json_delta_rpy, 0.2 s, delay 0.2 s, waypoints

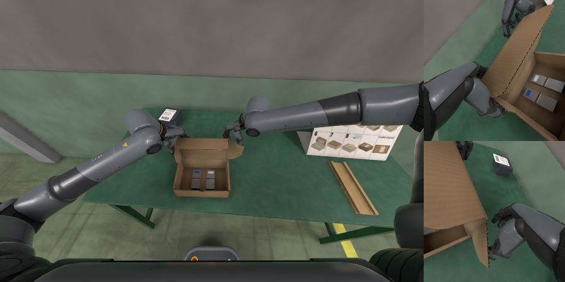R 551 -101 163, -24 -9 -97, 80 55 -25, 64, tips 16 7 124, 27 87 124, 6 87 124, -13 40 66. L 511 141 184, -7 -1 -100, -86 51 5, 63, tips 17 -7 124, 27 -86 125, 6 -87 124, -16 -87 121. Base. Head 0 49. Camera 129 0 665, 66 0 -75, 0 -100 0

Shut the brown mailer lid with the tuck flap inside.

{"right": {"position": {"x": -15.0, "y": 10.0, "z": 5.0}, "rotation": {"roll": 4.2, "pitch": -2.3, "yaw": -0.5}, "grip": 0.67, "thumb": {"thumb_x": 2.0, "thumb_y": -1.0, "thumb_z": 0.0}, "index": {"index_x": 0.0, "index_y": -0.6, "index_z": 0.1}, "ring": {"ring_x": -0.3, "ring_y": -0.1, "ring_z": -0.5}}, "left": {"position": {"x": 0.0, "y": 0.7, "z": -0.4}, "rotation": {"roll": 0.4, "pitch": 0.6, "yaw": 0.0}, "grip": 0.66, "thumb": {"thumb_x": 0.7, "thumb_y": -0.6, "thumb_z": -0.2}, "index": {"index_x": -0.4, "index_y": -0.2, "index_z": 0.0}, "middle": {"middle_x": 0.0, "middle_y": -0.2, "middle_z": 0.0}, "ring": {"ring_x": 0.3, "ring_y": -0.2, "ring_z": 0.0}}, "base": {"forward": 0.0, "left": -0.1, "turn_left": 0.0}, "head": {"pan": -0.2, "tilt": 0.1}}
